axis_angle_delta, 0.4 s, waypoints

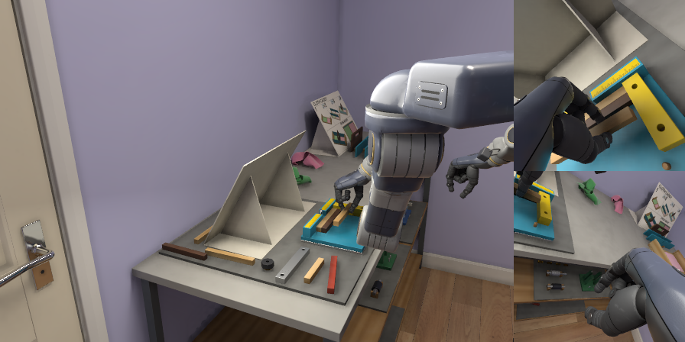R 375 -255 146, 18 2 -98, 97 13 18, 11, tips 15 28 124, 15 65 125, 6 44 74, -10 40 66, -22 39 60. L 545 2 75, 1 4 -100, -76 -65 -3, 3, tips 15 -33 123, 16 -58 125, 6 -45 63, -10 -42 56, -22 -41 51. Base. Camera -435 667 596, 88 -34 -32, -37 -93 -4

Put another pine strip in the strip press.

right position: 0.0 0.0 0.0; gripper: 1.1; thumb: 0.0 0.0 0.0; index: 0.0 0.0 0.0; middle: 0.0 0.0 0.0; ring: 0.0 0.0 0.0; little: 0.0 0.0 0.0
left position: 0.0 -0.1 -0.7; rotation: -0.79 0.08 0.61 0.8; gripper: 0.0; thumb: 0.3 -2.5 -1.1; index: 0.5 2.5 -1.2; middle: 0.0 0.0 0.0; ring: 0.0 0.0 0.0; little: 0.1 0.1 0.1
base: 0.0 0.0 0.0
